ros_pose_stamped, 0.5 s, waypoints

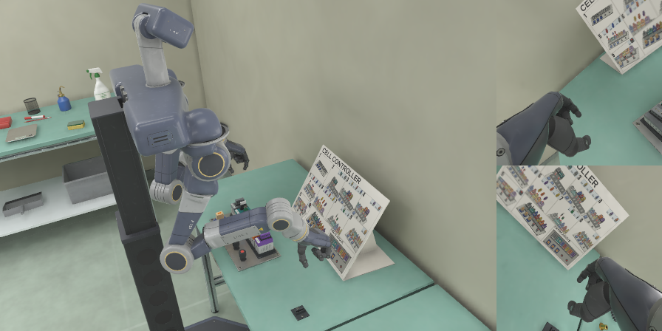R 328 -296 140, -3 -5 -100, 100 8 -4, 24, tips 15 20 124, 16 74 126, 6 43 74, -10 40 66, -21 40 59. L 330 321 145, 0 0 -100, -100 8 0, 24, tips 15 -19 124, 15 -73 125, 7 -43 74, -10 -40 66, -21 -39 59. Base. Camera -127 -1103 986, 29 82 -49, 92 -38 -9
right_pose: {position: {x: 0.3275, y: -0.2956, z: 0.1397}, orientation: {x: 0.678, y: 0.734, z: -0.030, w: 0.005}}
right_gripper: {position: 0.0241}
right_thumb: {thumb_x: 0.0149, thumb_y: 0.0197, thumb_z: 0.1243}
right_index: {index_x: 0.0156, index_y: 0.0741, index_z: 0.1257}
right_middle: {middle_x: 0.0059, middle_y: 0.0434, middle_z: 0.0737}
right_ring: {ring_x: -0.0102, ring_y: 0.0403, ring_z: 0.0658}
right_little: {little_x: -0.0211, little_y: 0.0396, little_z: 0.0593}
left_pose: {position: {x: 0.3302, y: 0.3213, z: 0.1448}, orientation: {x: -0.677, y: 0.736, z: -0.001, w: 0.001}}
left_gripper: {position: 0.0239}
left_thumb: {thumb_x: 0.0151, thumb_y: -0.0194, thumb_z: 0.1243}
left_index: {index_x: 0.0153, index_y: -0.0734, index_z: 0.1252}
left_middle: {middle_x: 0.0067, middle_y: -0.0432, middle_z: 0.0737}
left_ring: {ring_x: -0.0096, ring_y: -0.0400, ring_z: 0.0662}
left_little: {little_x: -0.0214, little_y: -0.0394, little_z: 0.0594}
base: {forward: 0.0000, left: 0.0000, turn_left: 0.000}

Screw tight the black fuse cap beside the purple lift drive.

right_pose: {position: {x: 0.3308, y: -0.3209, z: 0.1445}, orientation: {x: 0.679, y: 0.735, z: -0.001, w: -0.001}}
right_gripper: {position: 0.0237}
right_thumb: {thumb_x: 0.0150, thumb_y: 0.0202, thumb_z: 0.1243}
right_index: {index_x: 0.0155, index_y: 0.0739, index_z: 0.1257}
right_middle: {middle_x: 0.0058, middle_y: 0.0435, middle_z: 0.0739}
right_ring: {ring_x: -0.0103, ring_y: 0.0402, ring_z: 0.0655}
right_little: {little_x: -0.0207, little_y: 0.0395, little_z: 0.0594}
left_pose: {position: {x: 0.3303, y: 0.3213, z: 0.1447}, orientation: {x: -0.677, y: 0.736, z: -0.001, w: 0.001}}
left_gripper: {position: 0.0240}
left_thumb: {thumb_x: 0.0146, thumb_y: -0.0188, thumb_z: 0.1245}
left_index: {index_x: 0.0146, index_y: -0.0737, index_z: 0.1259}
left_middle: {middle_x: 0.0067, middle_y: -0.0439, middle_z: 0.0731}
left_ring: {ring_x: -0.0096, ring_y: -0.0400, ring_z: 0.0663}
left_little: {little_x: -0.0209, little_y: -0.0395, little_z: 0.0589}
